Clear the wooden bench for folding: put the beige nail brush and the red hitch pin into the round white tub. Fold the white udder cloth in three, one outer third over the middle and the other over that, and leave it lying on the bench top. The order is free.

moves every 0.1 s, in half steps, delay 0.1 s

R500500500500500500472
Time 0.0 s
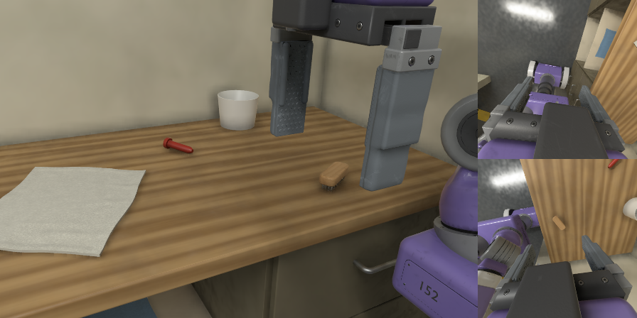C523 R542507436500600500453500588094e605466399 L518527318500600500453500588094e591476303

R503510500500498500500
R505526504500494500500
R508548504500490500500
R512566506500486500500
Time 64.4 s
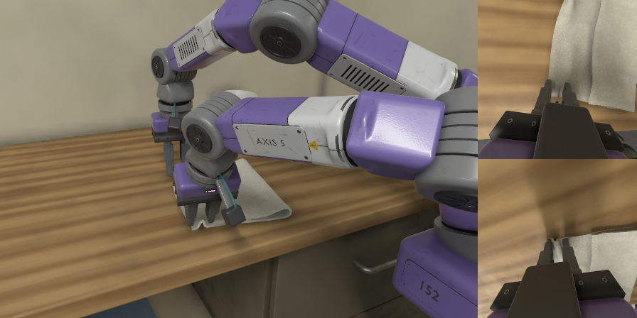C523 R470595449499600504595500531022e519509397 L486593402486588545595500531025e554531331

hold
R500502500500500500497 L497504500500500500497
hold
R498502501500500500497 L500502500500500500497
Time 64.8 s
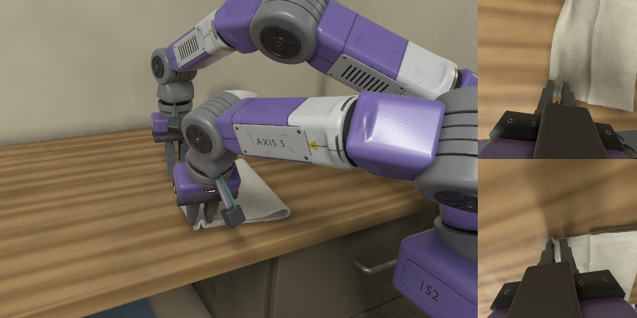C523 R470595449499600504595500531016e519509397 L486593402486588545595500531019e554531331

Le496506498
R500502500500500500497 L500504500498500501497
hold
R500502500500500500497 L500502500500500500497
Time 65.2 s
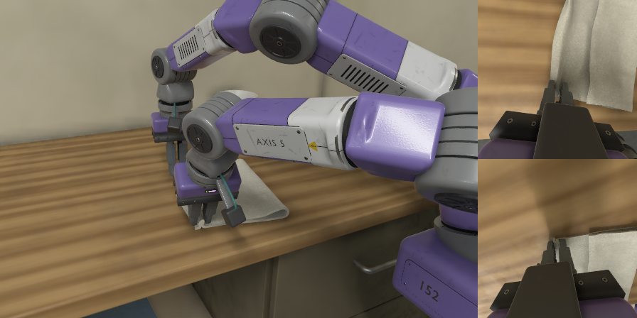C523 R470595449499600504595500531011e519509397 L486593402485588545595500531014e554531331

hold
L497502500499500498497
hold
hold
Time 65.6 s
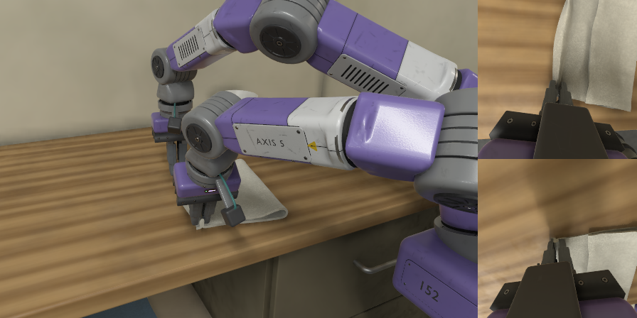C523 R470595449499600504595500531010e519509397 L486593402486588545595500531009e554532331

hold
hold
R498502501500500500497 L500504500500500500497
L500504500500500500505
L500502500500500500505
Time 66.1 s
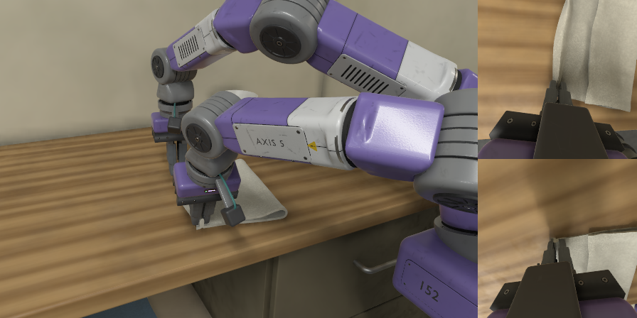C523 R470595449499600504595500531010e519509397 L486593402486588545595500531008e554532331

hold
Le496510495
L500504500
Le497512492
R500498500498500504500 L500498500498500504500
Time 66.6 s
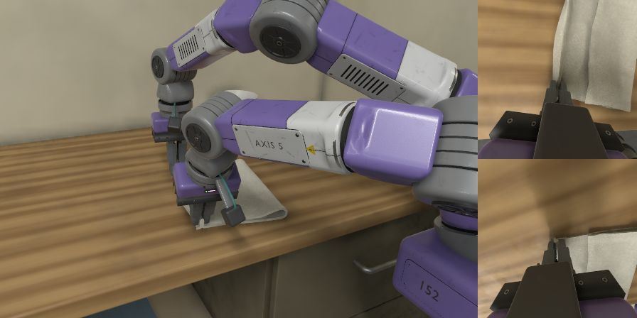C523 R470595449499600503595500531009e519509397 L486593402486588545595500531008e554533331

R500490500498500507500e508486497 L500492500498500507500
R503482500497500512500e513474497 L503484500497500512500
R506474501495500516500e522462503 L504478502495500516500
R510472503495500519500 L507476502493500518500
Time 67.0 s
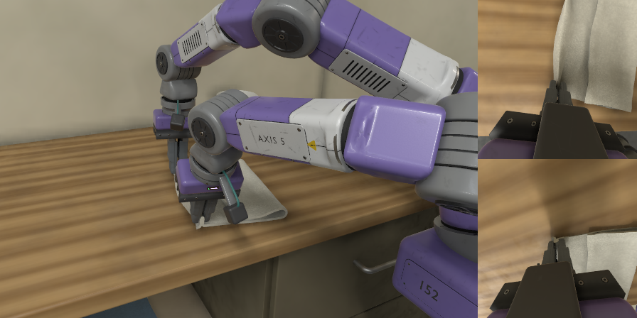C523 R470593449494600502595505531009e520506397 L486592402481588543595505531008e554530328

R511476504495500519500 L511478504493500518500
R512478503495500519500 L512478503495500519500
R515478503496500518500 L514480505496500518500
R516480505496502518500 L516482505495500516500
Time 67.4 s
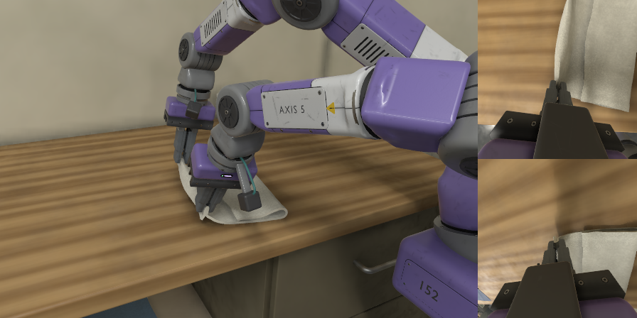C523 R472587450480598498593520530008e527497400 L488587402469587539593520530008e556520325

R518484507495502516500 L516484505493500518500
R518488507495500516500 L518488507493500518500
R521492507495500519497 L518490507493500518500
R521494507495500519500 L521492507493500518500
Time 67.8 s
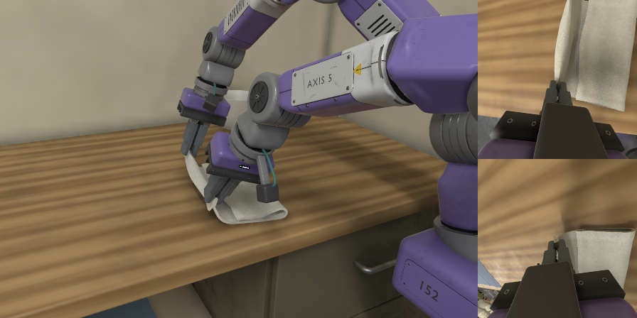C523 R476584451467594495590533529008e535489404 L492584404457583536590533529008e560510326

R522496508493500518500 L521492507495500519500
R523496507493500518500 L522496506495500519500
R525496509495500519500 L522496506493500518500e544458547
R523496507495500519500 L523496507493500518500e548464552
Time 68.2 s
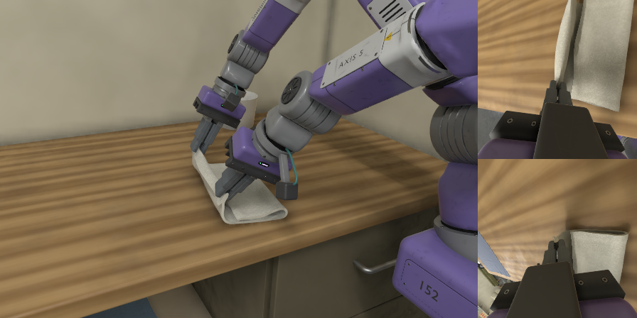C523 R481583453454588490584547527007e542484411 L497582405446578532584547527008e567501333

R522498508493500518500 L523498507493500518500
R522502506495500516500 L522504506493500518500
R522506506496500518500 L519504505493498518505
R524508504495502519500 L522508506495498519500
